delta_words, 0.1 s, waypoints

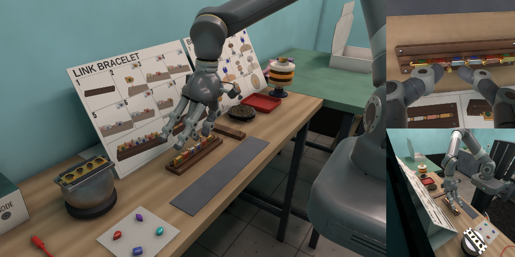R 20 403 721, -7 99 -8, -67 -11 -73, 17, tips 0 -21 176, 30 121 161, 0 19 178, -30 118 163. Camera 473, 0 48 88, 100 0 0

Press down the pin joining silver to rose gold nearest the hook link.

R left 12 up 14 near 13 tipaway 0t500499500i500504497m500500500r500506494
